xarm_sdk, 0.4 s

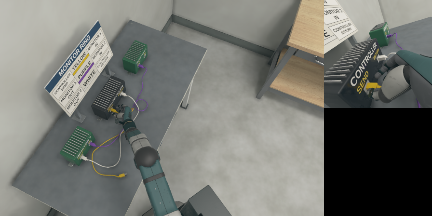R -77 -763 65, 42 -76 -49, -89 -45 -6, 16, tips 14 26 124, 15 69 125, 6 44 74. Base. Camera 136 -66 1454, -28 -36 -89, -83 56 3
arm.set_servo_cartesian([-76.6, -762.5, 64.8, -172.8, -60.1, -69.4])
arm.set_gripper_position(138)
arm.move_thumb(14.5, 25.6, 124.0)
arm.move_index(15.1, 68.8, 125.4)
arm.move_middle(6.2, 43.5, 73.6)
base.move(0.0, 0.0, 0.0)

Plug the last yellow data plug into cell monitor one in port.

arm.set_servo_cartesian([-99.6, -723.4, 97.1, -168.9, -56.5, -75.2])
arm.set_gripper_position(136)
arm.move_thumb(14.2, 24.8, 124.1)
arm.move_index(14.9, 68.7, 125.1)
arm.move_middle(6.1, 43.8, 74.1)
